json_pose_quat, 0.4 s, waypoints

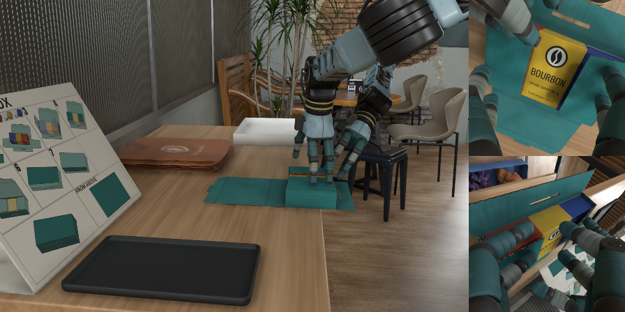R 337 -21 57, 45 64 -63, -21 76 62, 25, tips 19 -21 131, 19 21 131, -19 20 131, -19 -19 131. L 399 26 72, 6 -19 -98, -30 93 -20, 112, tips 18 65 131, 19 -66 131, -19 -66 131, -19 66 131. Base. Camera 430 1025 354, 14 -96 -25, -99 -15 -1
{"right": {"position": [0.337, -0.021, 0.057], "rotation": [0.255, -0.016, 0.902, 0.349], "gripper": 0.025, "thumb": [0.019, -0.021, 0.131], "index": [0.019, 0.021, 0.131], "middle": [-0.019, 0.020, 0.131], "ring": [-0.019, -0.019, 0.131]}, "left": {"position": [0.399, 0.026, 0.072], "rotation": [0.015, -0.156, 0.983, -0.099], "gripper": 0.112, "thumb": [0.018, 0.065, 0.131], "index": [0.019, -0.066, 0.131], "middle": [-0.019, -0.066, 0.131], "ring": [-0.019, 0.066, 0.131]}, "base": [0.000, 0.000, 0.000]}

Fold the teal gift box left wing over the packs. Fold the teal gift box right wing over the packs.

{"right": {"position": [0.337, -0.022, 0.055], "rotation": [0.254, -0.016, 0.902, 0.349], "ring": [-0.019, -0.022, 0.131]}, "left": {"position": [0.399, 0.023, 0.051], "rotation": [-0.001, -0.156, 0.988, -0.002], "thumb": [0.019, 0.066, 0.131], "index": [0.019, -0.065, 0.132]}}
